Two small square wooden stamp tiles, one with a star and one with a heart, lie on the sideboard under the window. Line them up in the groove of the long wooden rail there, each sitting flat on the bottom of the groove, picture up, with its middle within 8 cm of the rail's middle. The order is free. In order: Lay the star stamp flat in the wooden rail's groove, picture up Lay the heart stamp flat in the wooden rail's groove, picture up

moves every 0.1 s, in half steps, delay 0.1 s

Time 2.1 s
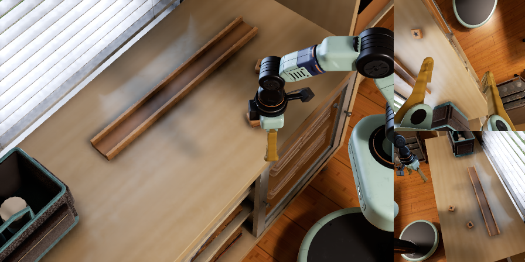C557 R525816447500600500507500400100e570734439

hold
R501500502
R506502511505496496500
R514506525512490493500
R523510540520482490500
R531510554525474486500
R535508569531468481500
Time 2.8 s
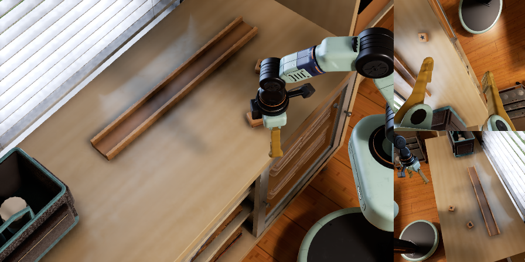C557 R529817453505599511517510402100e570734440

R536502580539460478500
R534496590542454473500
R529488594544448472500
R519480594544444469500
R505472589546440468500
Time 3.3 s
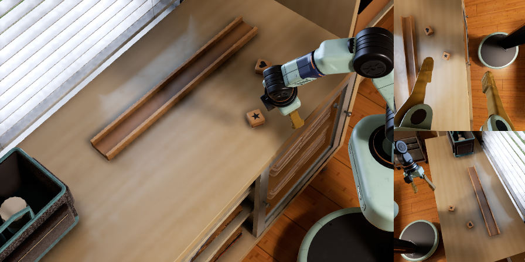C557 R537816476514587548558532425100e569735440

R494468580546436465500
R481466567543436464500
R470466553539438465500
R463470541536440468500
R458476527531442471500
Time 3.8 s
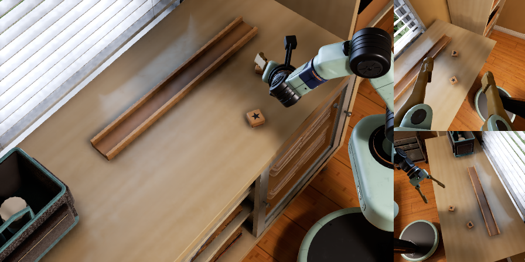C557 R533808494500560580595525482100e567735441

R458480514526448475500
R461486505521456479500
R467492500517464482500
R476494498513472487500
R483496498508482491500
